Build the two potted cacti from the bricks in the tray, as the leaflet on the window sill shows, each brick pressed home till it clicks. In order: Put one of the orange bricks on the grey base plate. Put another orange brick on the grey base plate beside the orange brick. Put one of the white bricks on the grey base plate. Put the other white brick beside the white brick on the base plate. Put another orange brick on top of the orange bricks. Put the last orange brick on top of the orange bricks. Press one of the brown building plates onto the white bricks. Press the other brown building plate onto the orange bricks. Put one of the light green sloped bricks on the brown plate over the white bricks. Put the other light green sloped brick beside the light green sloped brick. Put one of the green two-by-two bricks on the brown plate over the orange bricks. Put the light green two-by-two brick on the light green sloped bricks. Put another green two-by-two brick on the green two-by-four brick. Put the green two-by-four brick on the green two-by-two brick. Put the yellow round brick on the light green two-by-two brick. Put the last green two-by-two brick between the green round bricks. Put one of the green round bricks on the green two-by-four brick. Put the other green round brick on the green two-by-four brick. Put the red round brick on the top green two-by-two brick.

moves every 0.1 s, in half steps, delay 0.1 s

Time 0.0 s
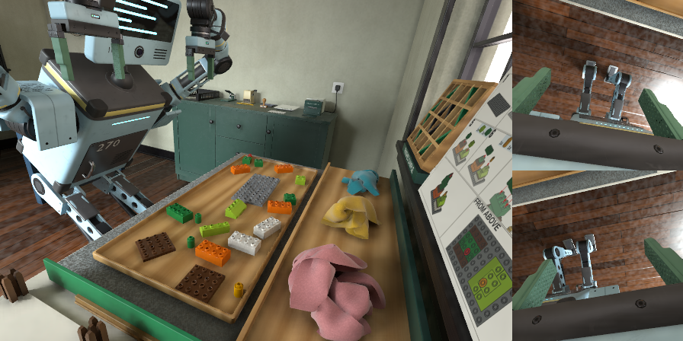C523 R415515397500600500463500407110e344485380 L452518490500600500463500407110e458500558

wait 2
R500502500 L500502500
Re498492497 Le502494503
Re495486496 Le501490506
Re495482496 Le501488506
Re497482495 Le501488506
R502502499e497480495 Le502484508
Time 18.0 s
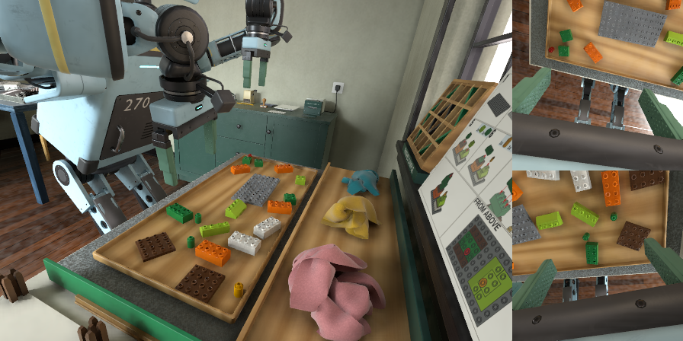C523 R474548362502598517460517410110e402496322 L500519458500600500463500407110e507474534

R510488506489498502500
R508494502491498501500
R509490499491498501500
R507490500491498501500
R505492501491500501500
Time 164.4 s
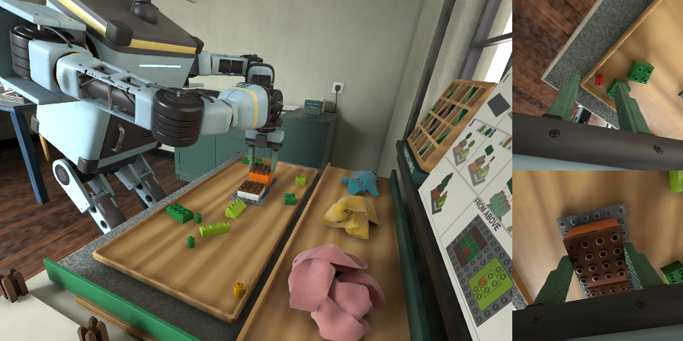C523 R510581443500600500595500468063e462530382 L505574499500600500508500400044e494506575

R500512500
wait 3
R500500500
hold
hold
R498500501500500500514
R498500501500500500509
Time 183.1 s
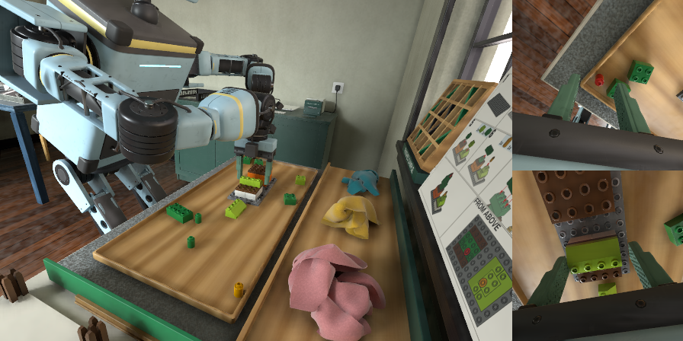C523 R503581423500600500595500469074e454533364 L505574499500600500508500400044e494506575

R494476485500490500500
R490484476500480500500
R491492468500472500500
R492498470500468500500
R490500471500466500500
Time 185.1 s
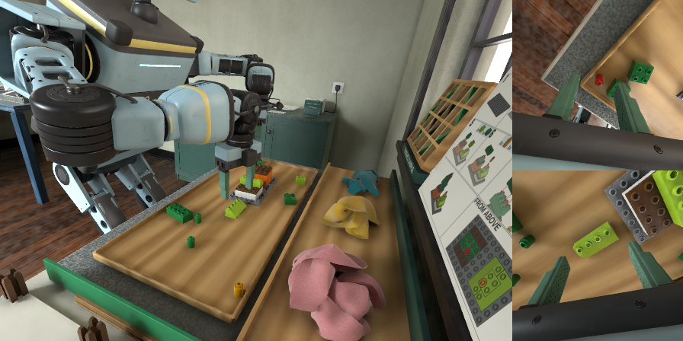C523 R493579397500600500566500575074e438526342 L505574499500600500508500400044e494506575

R499510498500466500500
R499512498500468500500
R500514500500472500500
R503514501500478500500
R501514502500488500500
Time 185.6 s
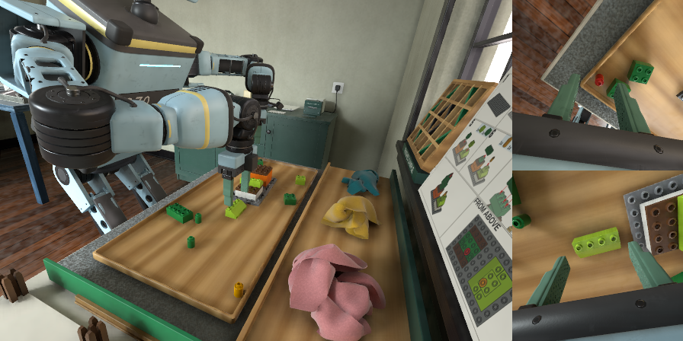C523 R493583396500600500541500591074e438527342 L505574499500600500508500400044e494506575

R500512500
R499508498
hold
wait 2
R498502501
R497506502
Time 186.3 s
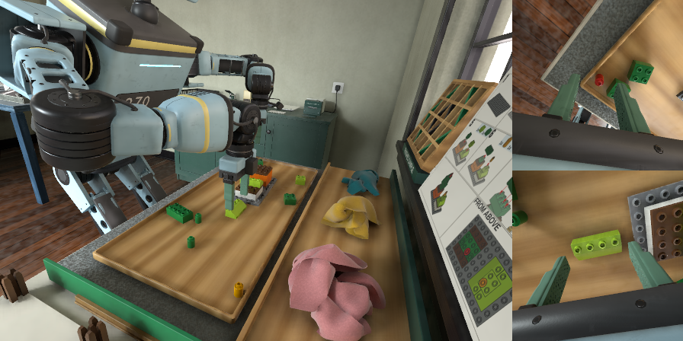C523 R493585396500600500538500592074e438528342 L505574499500600500508500400044e494506575

R497508502498500501500
R498510501
R500512500
R500512500
R500510500
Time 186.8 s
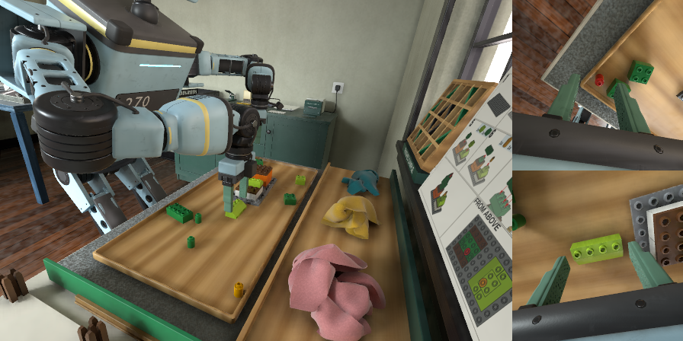C523 R493587396500600499538501592074e438529343 L505574499500600500508500400044e494506575

R500512500
R500512500
R500512500
R500508500
R498504501
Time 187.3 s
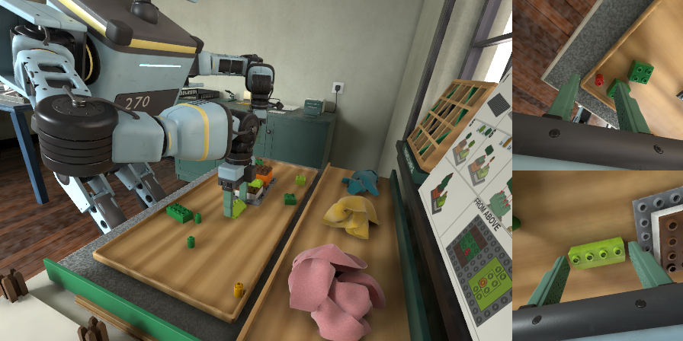C523 R493590396500600499538501592074e437530343 L505574499500600500508500400044e494506575

hold
hold
hold
R499500498500500500460
R499500498500500500460
R500500500500500500460
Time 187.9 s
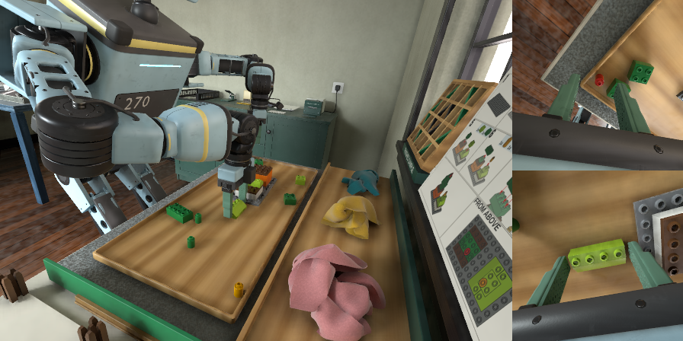C523 R492591396500600499538501592067e437531343 L505574499500600500508500400044e494506575

R500500500500500500490
R500500500500500500490
R500500500500500500490
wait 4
R500492500
R500482500
R500476500e504482495
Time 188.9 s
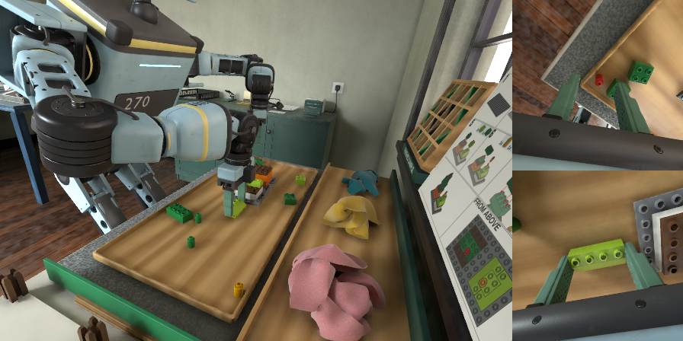C523 R492590396500600499538501592063e437530343 L505574499500600500508500400044e494506575

R501474502500502500500
R501476502500510500500
R502482499500520500500
R502488499500528500500
R500490500500532500500
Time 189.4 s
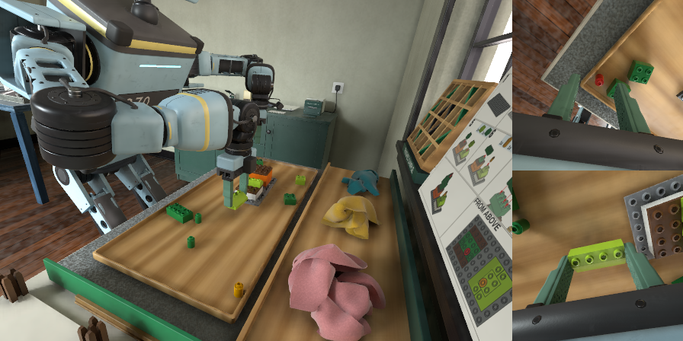C523 R492584396500600499548500588063e438527342 L505574499500600500508500400044e494506575

R501492502500534500500
R501492502500534500500
R500492500500534500500
R500492500500534500500
R501492502500534500500
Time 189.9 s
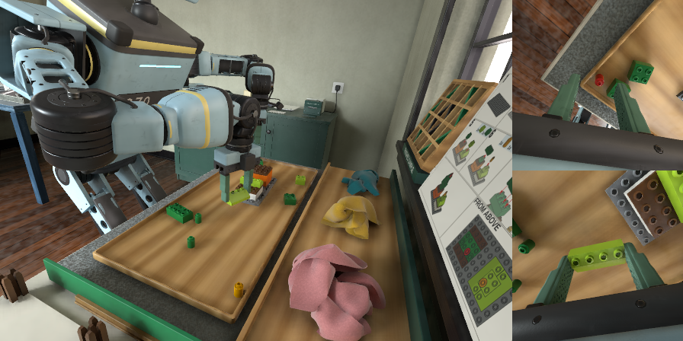C523 R493581397500600499574500568063e438528342 L505574499500600500508500400044e494506575

R501492506500534500500
R501494506500534500500
R503494505500534500500
R504492507500534500500e505496504
R503492510500534500500
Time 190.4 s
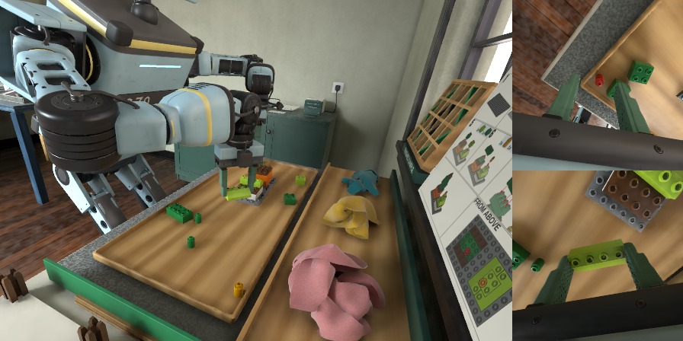C523 R493579398500600500592500540063e439528343 L505574499500600500508500400044e494506575

R505494513500534500500
R505498516500534500500
R506498518500534500500
R507500519502534499500
R507500519502534499500
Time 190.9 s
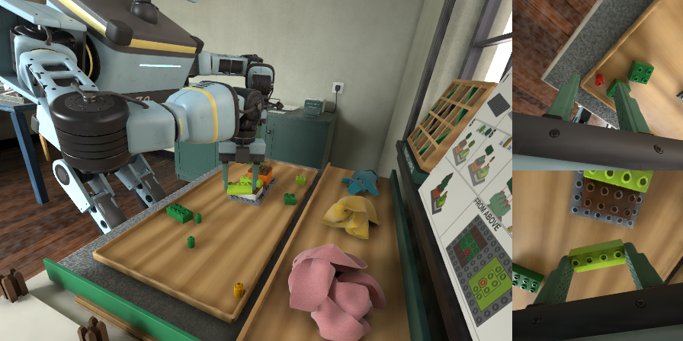C523 R494578402500600500599500511063e441529346 L505574499500600500508500400044e494506575

R508500521500534500500
R508498521500534500500
R507498519500534500500
R511500522500532500500
R514500527500526500500
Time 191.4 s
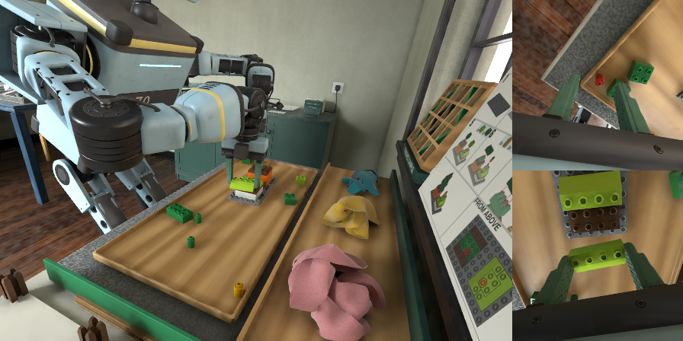C523 R497578408500600500597500475063e444531350 L505574499500600500508500400044e494506575

R514506531500514500500e521498524
R512512532
R510512524
R504508514
R501504506
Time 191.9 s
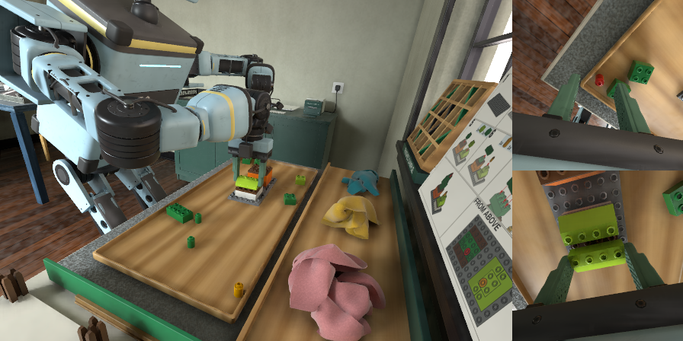C523 R500580415500600500594500466063e449532357 L505574499500600500508500400044e494506575

hold
R500500500500502500500
hold
R500500500500500500500
hold
R499502503
R500504504
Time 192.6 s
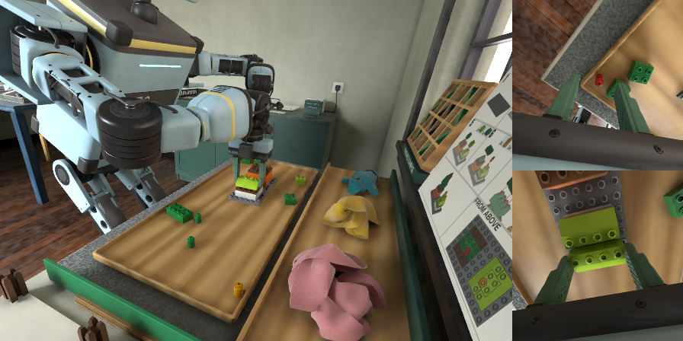C523 R500581416500600500594500466063e449532357 L505574499500600500508500400044e494506575

R500506504
R500504504500498500500
R499504503
hold
hold
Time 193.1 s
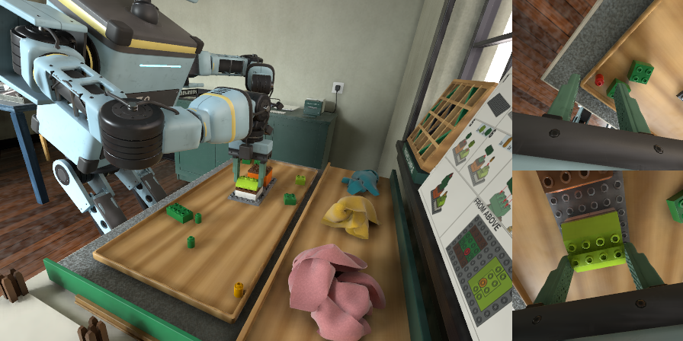C523 R500582417500600500594500467063e450533358 L505574499500600500508500400044e494506575

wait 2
R500504500
R500510500
R500514500
R500518500
R500520500
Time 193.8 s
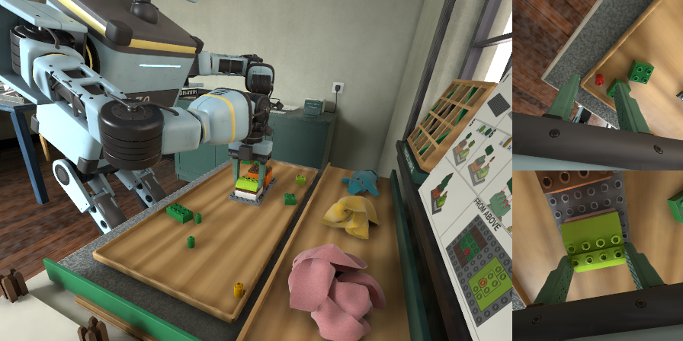C523 R500582417500600500594500467063e450533358 L505574499500600500508500400044e494506575

R500522500
hold
R499522498
R499520498
R499522498
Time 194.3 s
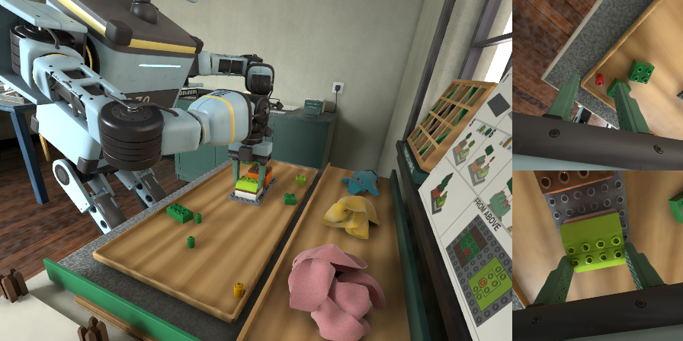C523 R500583417500600500594500467063e450534358 L505574500500600500508500400044e494506575

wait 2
R500524500
hold
R499524498500500500500
R499526498
hold
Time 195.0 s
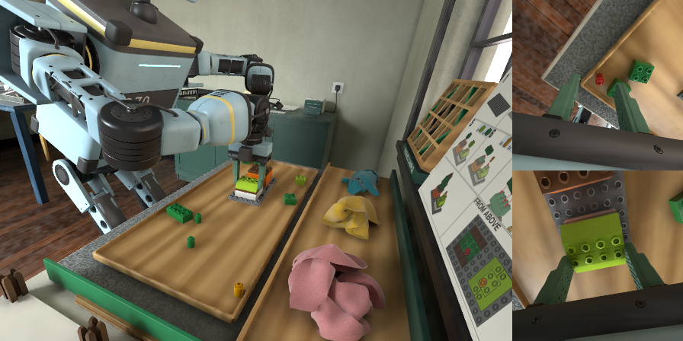C523 R500583417500600500594500467063e449534358 L505574499500600500508500400044e494506575

R499526498501500502500
hold
hold
R499526498500500500500
hold
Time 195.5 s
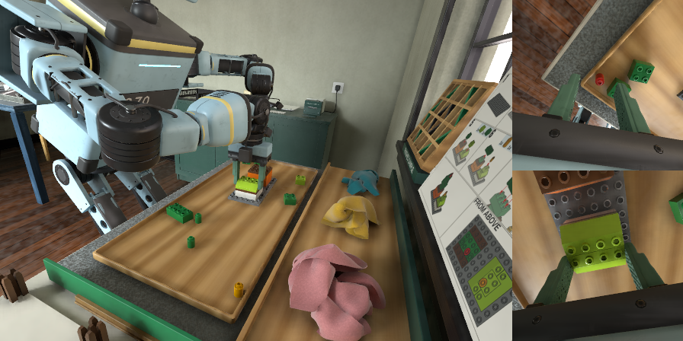C523 R500583417501600501594500467063e449534358 L505574500500600500508500400044e494506575

hold
R499526498
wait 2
R502500499
R499498498
hold
R497498502500500500514
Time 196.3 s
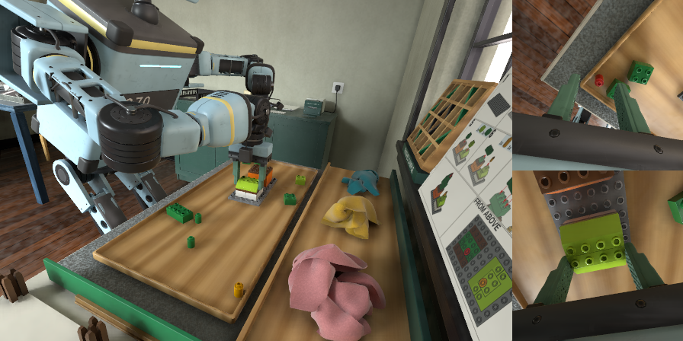C523 R500583417501600501594500467063e449534358 L506574499500600500508500400044e494506575

R498498501498500501512
hold
hold
hold
hold
R501492502
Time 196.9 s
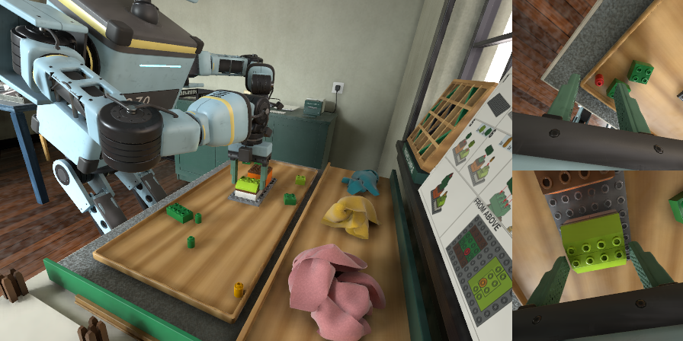C523 R500583417501600501594500467075e449534358 L505574499500600500508500400044e494506575

R501482502
R500472500
R498468497
R489470490500492500500
R480478482500482500469
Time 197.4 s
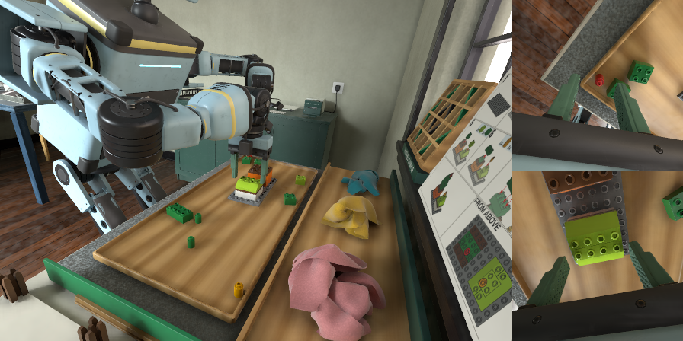C523 R500578417501600501594500467075e450532357 L505574499500600500508500400044e494506575

R470486469500474500500
R462494460501468502500
R457498458501466502500
R457500458500466500500
R456500461500466500500
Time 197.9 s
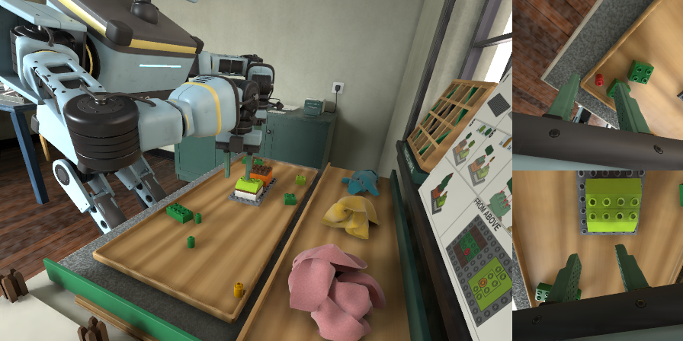C523 R491574408500600501600500491044e443530348 L505574499500600500508500400044e494506575

R456502461498466501500
R456504461498466501500
R459504462500466500500
R460502461500468500500e456486465
R460500461498468501500
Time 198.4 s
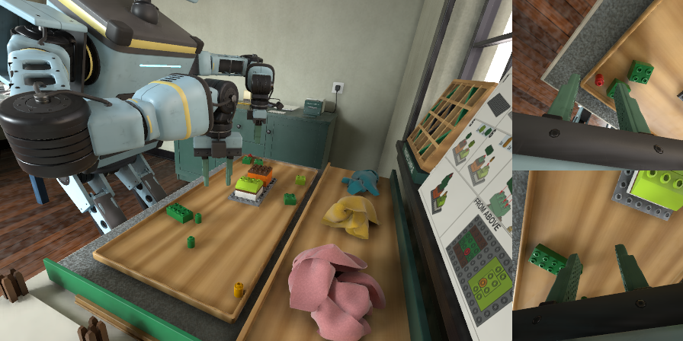C523 R479575397500600501597499524044e431529337 L505574499500600500508500400044e494506575

R460500461499466503500
R460500461501466502500
R458500457500466500500
R457500456500466500500
R457500456500466500500
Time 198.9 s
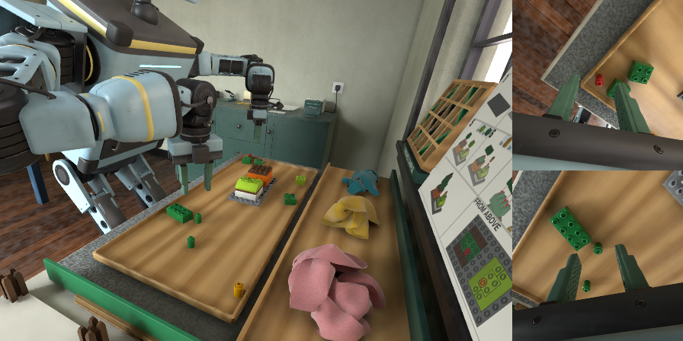C523 R469575387500600501586500551044e417525328 L505574499500600500508500400044e494506575

R458498457498468501500
R461498462498470501500
R467500468500474500500
R474500476501480502500
R483498482501486502500
